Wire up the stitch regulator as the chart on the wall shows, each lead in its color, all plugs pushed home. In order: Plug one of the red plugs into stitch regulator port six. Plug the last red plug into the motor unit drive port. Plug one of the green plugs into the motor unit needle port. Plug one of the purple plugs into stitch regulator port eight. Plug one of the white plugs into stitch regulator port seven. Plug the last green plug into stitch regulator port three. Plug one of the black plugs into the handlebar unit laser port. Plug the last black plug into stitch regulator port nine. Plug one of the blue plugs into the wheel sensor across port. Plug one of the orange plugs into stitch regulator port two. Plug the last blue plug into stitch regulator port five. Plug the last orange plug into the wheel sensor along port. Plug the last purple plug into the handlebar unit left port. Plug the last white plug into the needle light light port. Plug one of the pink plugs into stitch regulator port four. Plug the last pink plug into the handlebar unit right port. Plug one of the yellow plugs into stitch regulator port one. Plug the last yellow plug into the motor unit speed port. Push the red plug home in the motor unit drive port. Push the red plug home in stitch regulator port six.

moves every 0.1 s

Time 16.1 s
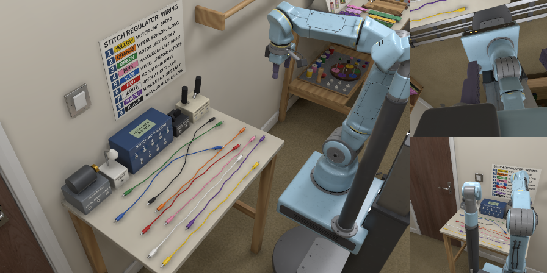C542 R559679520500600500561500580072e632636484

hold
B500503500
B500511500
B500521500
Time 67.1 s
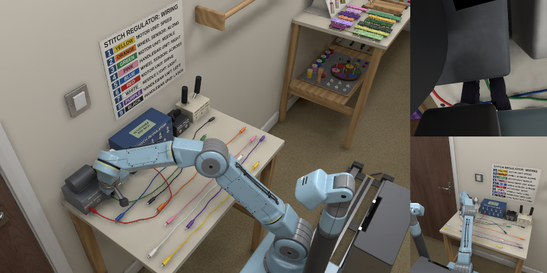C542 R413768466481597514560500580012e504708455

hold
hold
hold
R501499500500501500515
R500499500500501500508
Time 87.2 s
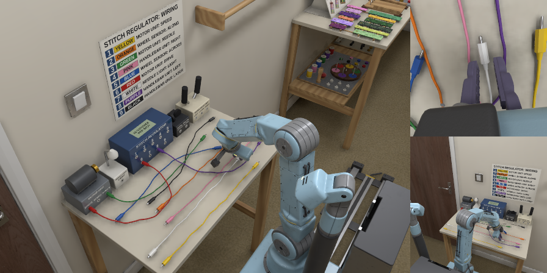C542 R530768515524591532580500441019e561679443

R502505503
R501505502
R501505502
R502505502
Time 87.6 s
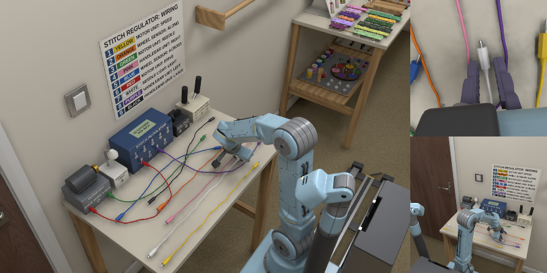C542 R531770515524591532580500441019e560680444

R501505502
R500504501
R500503501
hold
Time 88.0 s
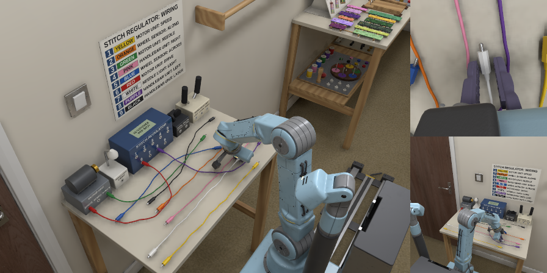C542 R531772516524591532580500441019e560680445

hold
hold
R500500500500500500481
hold
hold
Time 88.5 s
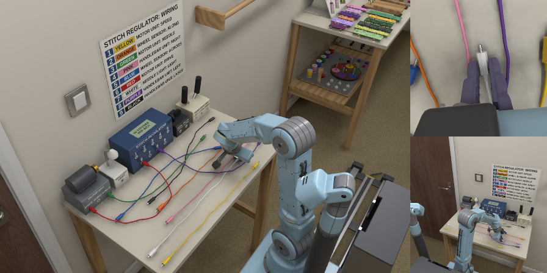C542 R531772516524591532580500441012e560680445

hold
hold
hold
R501496500
R501491500
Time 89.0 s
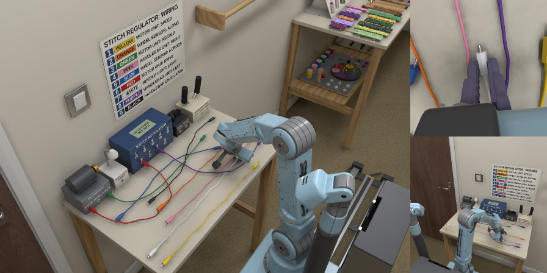C542 R531771516524591532580500441012e560680445

R501485501500499500500
R500479502500498500500
R495475504500494500500
R488475506500490500500
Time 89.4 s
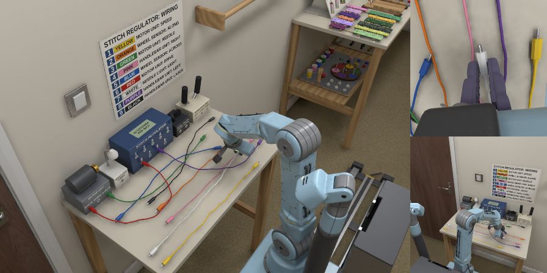C542 R531763517522591534583500444012e563679442

R481479508500486500500
R476483510500484500500
R474486511500483500500
R474487511501483500500
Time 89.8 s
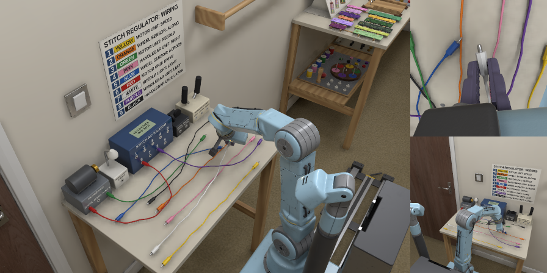C542 R521755521514592537594500465012e562679443

R475489511501483500500
R476492510500483500500
R477494508500483500500
R477496505500483501500
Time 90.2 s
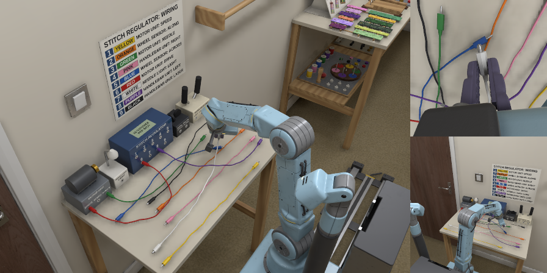C542 R510751526505591540600499490012e559680446

R477498503500483501500
R478499501500483500500
R478500496500483500500
R478501492500483500500
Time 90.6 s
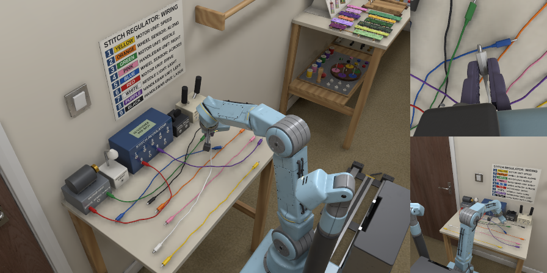C542 R500750526494592540599500516012e557681448

R476500489500483500500
R474500487500483500500
R473500484500483501500
R473501483500484501500e498501504
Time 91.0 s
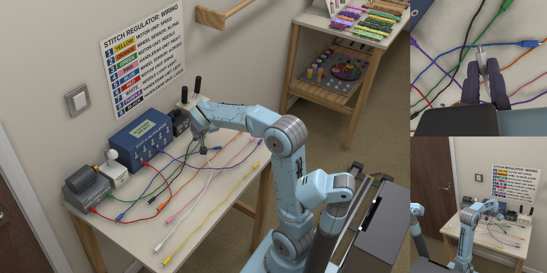C542 R489750521483591537591500541012e555681449

R470501482500483500500
R467501481500483500500
R465504478500483500500
R465508478500483500500
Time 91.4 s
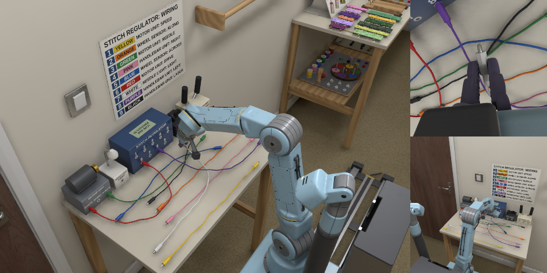C542 R475751513475591532578500563012e552682451

R466516478500485500500
R470523481500488501500
R472526489500490501500
R474523498500493500500
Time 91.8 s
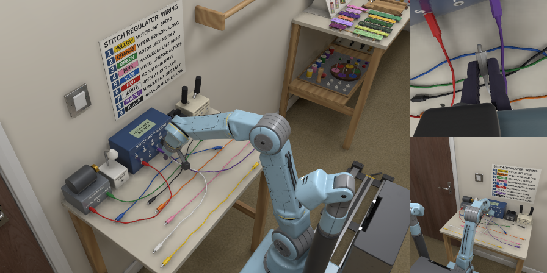C542 R461760505469591526563500577012e544685456

R478517504500496500500
R481513507
R487508508
R492505506
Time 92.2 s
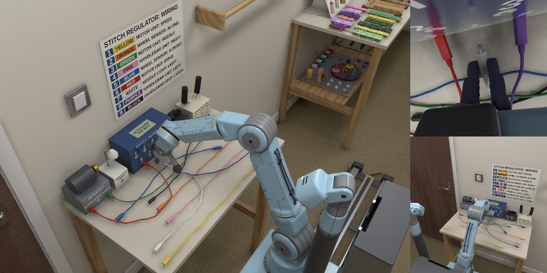C542 R452766508468591525561500580012e537690462

R497502503
hold
hold
hold
R499499501
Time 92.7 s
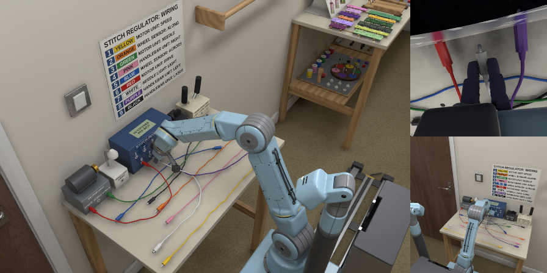C542 R452767509468591525561500579012e536690463

R497499502
R496499503
R496500503
R496500503
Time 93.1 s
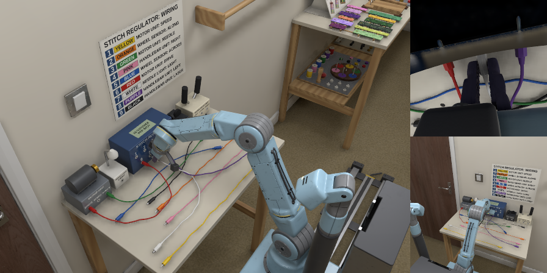C542 R450766510468591525561500579012e535691463

R496500502
R497500502
R497499502
R497499502
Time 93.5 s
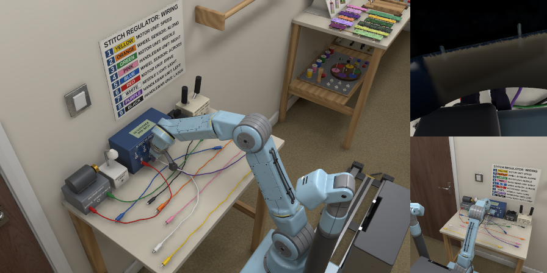C542 R449767511468591525561500579012e534692464

R497500503
R496500503
R496499503
R495499503
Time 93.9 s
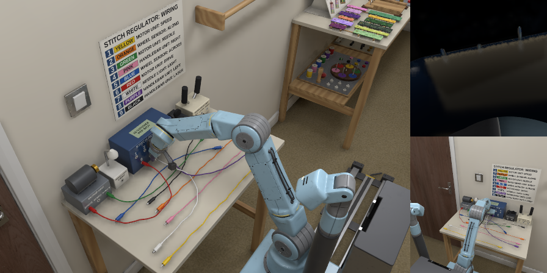C542 R448766511468592524561500579012e533692465

R495499504
R495499504
R495499503
R496499503
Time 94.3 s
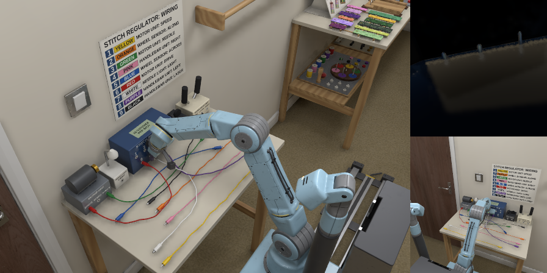C542 R447766512469592524561500579012e533693465

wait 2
R498499501
R499499501
R500499500
R501499499
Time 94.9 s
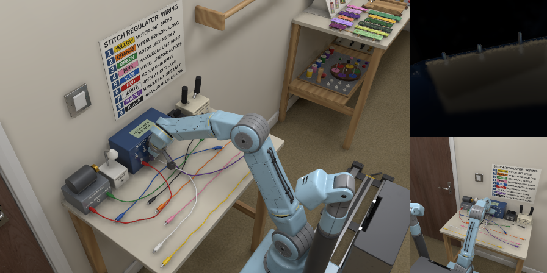C542 R447767512468591525561500579012e533693465

hold
hold
hold
R501499499500500500514
R500499499500500500508
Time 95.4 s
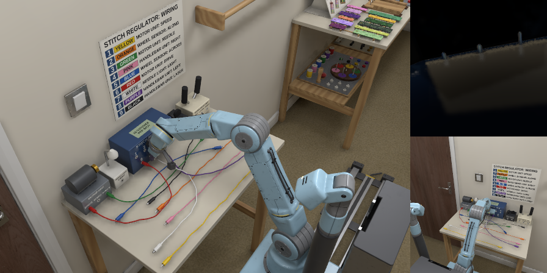C542 R447767512468591525561500580012e533692465

hold
hold
hold
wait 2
R501497499
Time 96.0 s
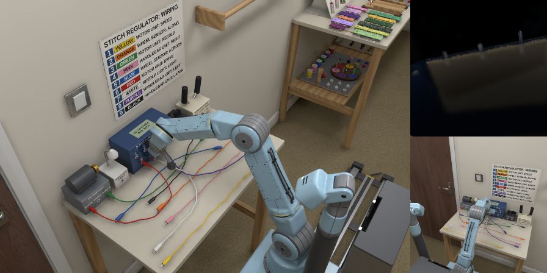C542 R447766512468591525561500580020e533692465

R503493498
R505487496
R508483496
R516479495500503500500
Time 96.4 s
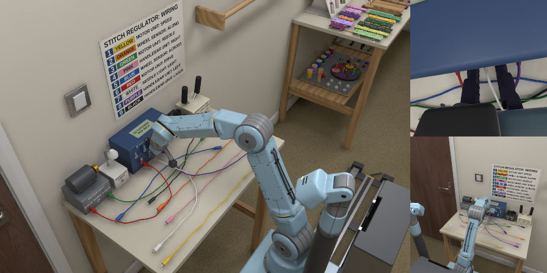C542 R450761510468591525561500579020e536690463

R523479496499506500500
R526483502500511500500
R526489510500515500500
R526493512500516500500
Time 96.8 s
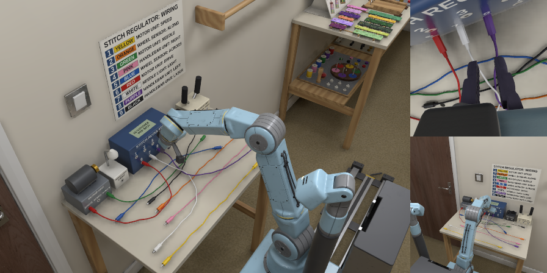C542 R460754511472591529572500569020e543686456

R526494514500516500500
R523496514500516499500
R521496515500516499500
R520497515500517500500
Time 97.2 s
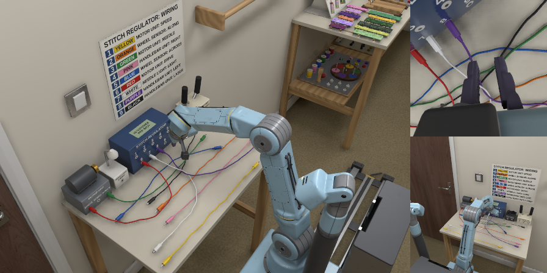C542 R471752517480591536587500549020e546684454

R519498515500517500500
R516499516500516500500
R515500517500516500500
R514502517500517500500
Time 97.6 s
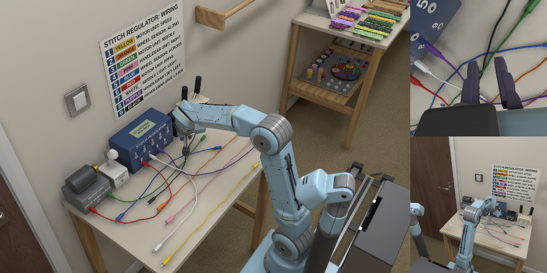C542 R479751524489591539597500526020e546684454

R513503516500517499500
R512504516500516499500
R512505516500516500500
R512506516500516500500
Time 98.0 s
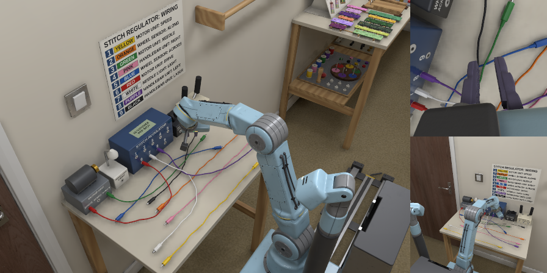C542 R484753531500591541600500501020e543686457

R512508517500517500500e494506511
R511509516500517500500
R511510516500516500500
R508511513500514500500
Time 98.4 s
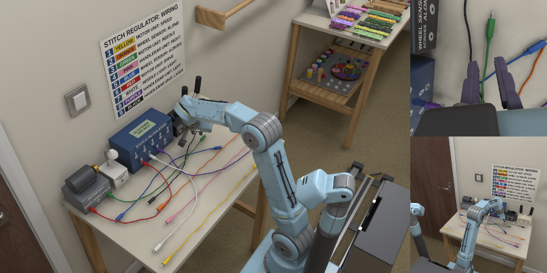C542 R490757538510591539597500476020e540689461

R507511513500513500500
R505510510500511500500
R504507508500509500500
R503505505500506500500
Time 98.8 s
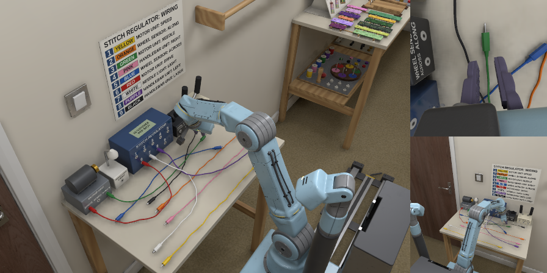C542 R492761542516591537591500459020e537691465

R502504504500504500500
hold
hold
hold
R500501500
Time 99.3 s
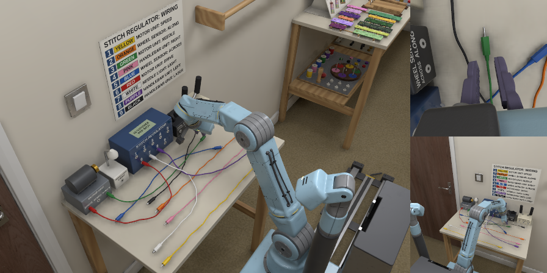C542 R493762543518591536590500456020e536692466

R500502500500501500500
R501504500500502500500
R502505500500502500500
R502505501500503500500
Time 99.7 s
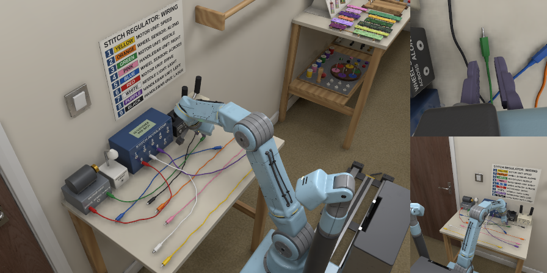C542 R493763543518591536589500454020e535692466

R501505501500503500500
R501505501500502499500
R502506501
R501506502500501500500
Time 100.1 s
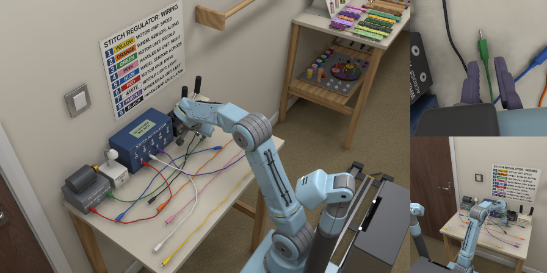C542 R494765544520591535587500451020e534693467

R501506502
R501506502
R502505502
R502505502500501500500
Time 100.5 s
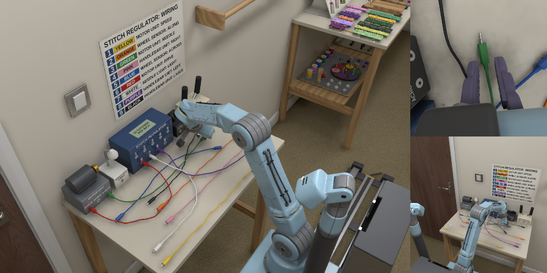C542 R494768545520591535587500451020e534694468

R501505502
R500505502
R501505502
R501505502
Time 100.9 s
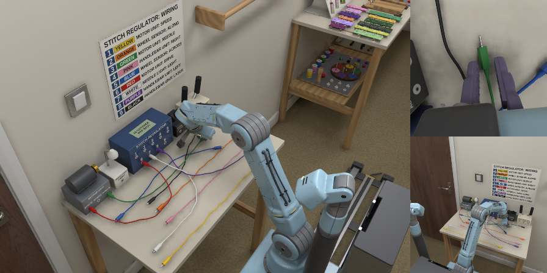C542 R495770545520591535587500450020e533694469

R501505502
R500504502
R500503502
R500501501
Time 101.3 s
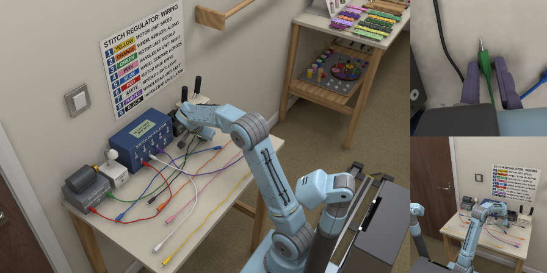C542 R495772546521591535587500450020e533695470

hold
hold
R500500500500500500480
hold
hold
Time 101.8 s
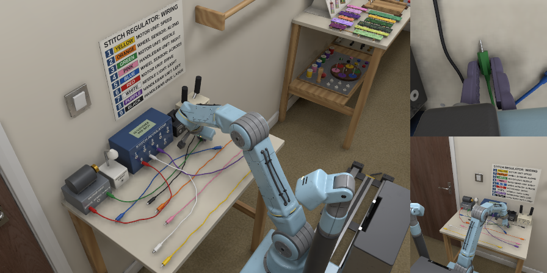C542 R495772546521591535587500450013e533695470

hold
hold
hold
R501496500
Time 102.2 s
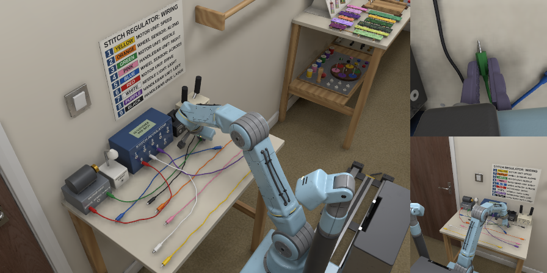C542 R495772546521591535587500450012e533695470

R501491500500499500500
R502484499500497500500
R502479497500496500500
R501475494500492500500
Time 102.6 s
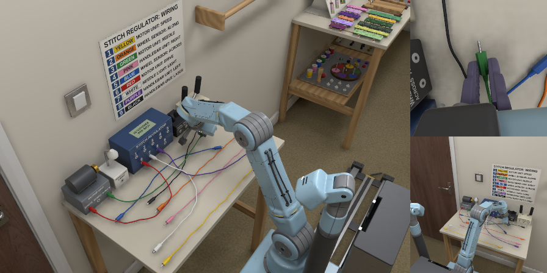C542 R496764545519591536589500455012e535693468

R499474492500488500500
R497476490500486500500
R495478488500484500500
R494482487500483500500
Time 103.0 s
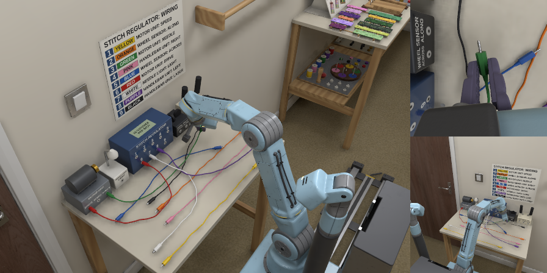C542 R494754541510591540597500476012e541688462

R494485486500483500500
R492489486500482500500
R491491486500482500500
R490494486500483500500
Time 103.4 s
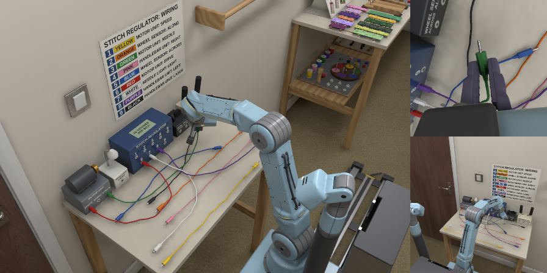C542 R490749535499591541600500503012e546685457

R490496486500483500500
R489498486500483501500
R488499484500483500500
R486500483500483500500
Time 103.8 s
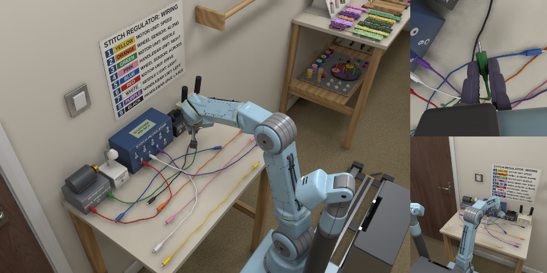C542 R485749528489591539596500528012e549684454

R485501482500483500500
R485502482500483500500
R484502481499483500500
R483502481499483500500
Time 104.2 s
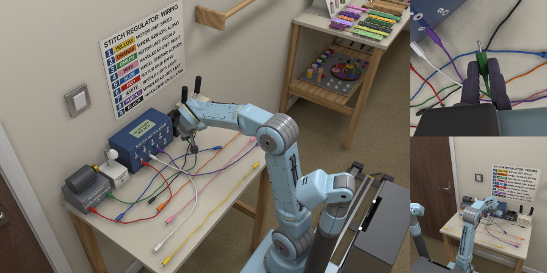C542 R478749520479591535586500552012e550683453

R482502480500482500500
R481503479500483501500
R479504480500483501500
R475507486500485500500
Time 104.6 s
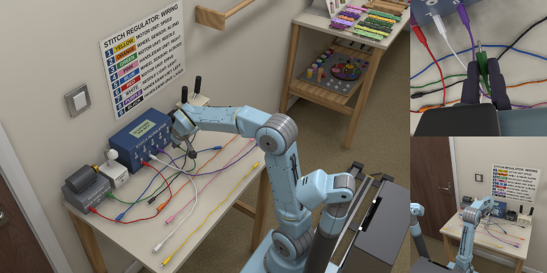C542 R469751512471591528569500572012e550683453

R471509494500489500500
R472510499500492500500
R478509502500495500500e486508516
R484506503
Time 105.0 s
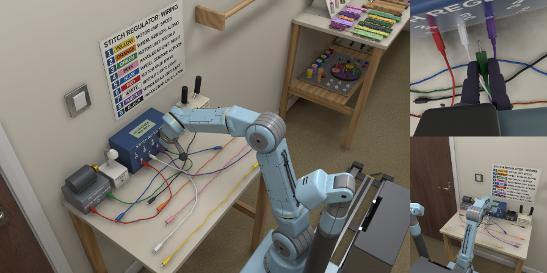C542 R458755512468591525561500579012e543686459

R489504504500499500500
hold
hold
R500500500
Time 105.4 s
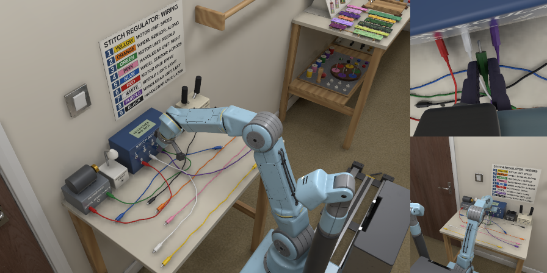C542 R456756512468591525560500580012e541688461

hold
hold
R499499501
R497499502
R496499502
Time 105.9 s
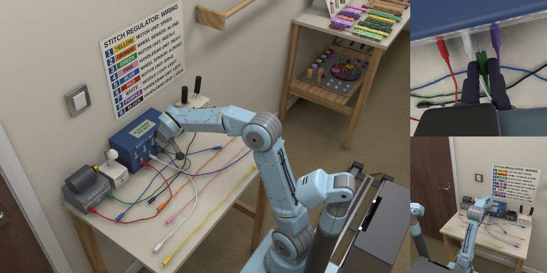C542 R455755513468591525561500580012e541688461

R496499503
R496498503
R497499502
R497499502
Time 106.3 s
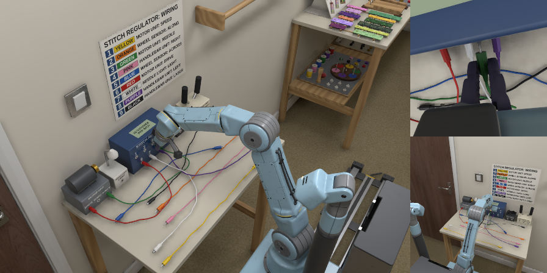C542 R454755514468591525561500580012e539689462

R497500502
R497500502
R497500502
R497500502
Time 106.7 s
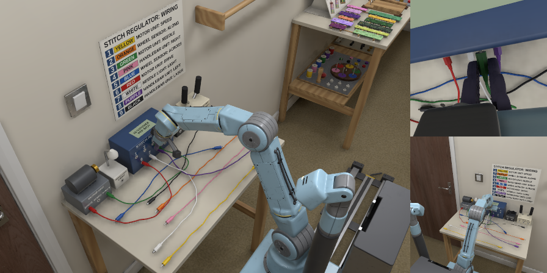C542 R453755515468592524561500580012e538690463

R497500502
R496500503
hold
R496500502
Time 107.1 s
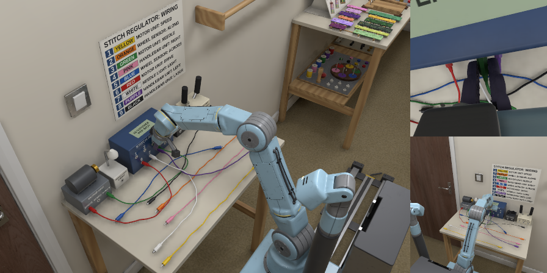C542 R452755515468592524561500580012e537690464

R496500503
R495500504
R494500504
hold
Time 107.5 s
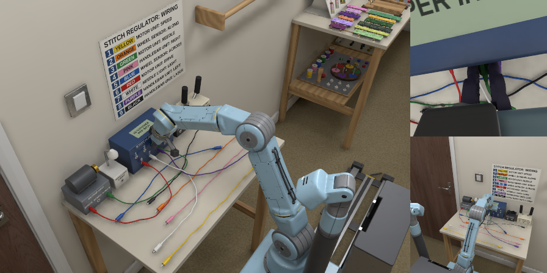C542 R451755516469592524561500579012e536691465

hold
hold
R499500501
R500500500
hold
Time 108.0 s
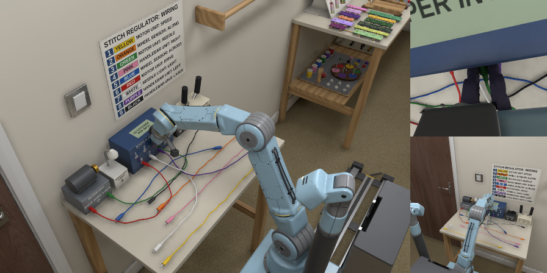C542 R451755516468591525560500580012e537691464

R501500500
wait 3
R500500500500500500514
R499500499500500500511
hold
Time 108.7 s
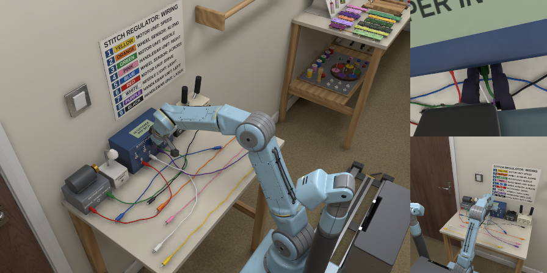C542 R451755516468591525560500580019e537691464

hold
hold
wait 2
R501496499
R503491498
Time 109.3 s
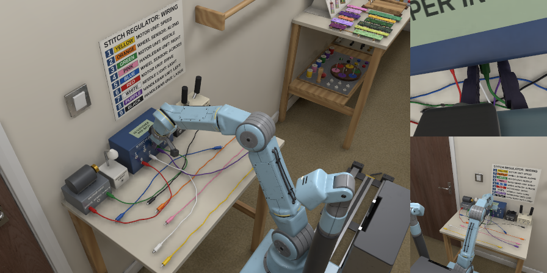C542 R451754516468591525560500580023e537691464

R506486496
R509482495500501500500
R517482496500503500500
R525485500500507500500
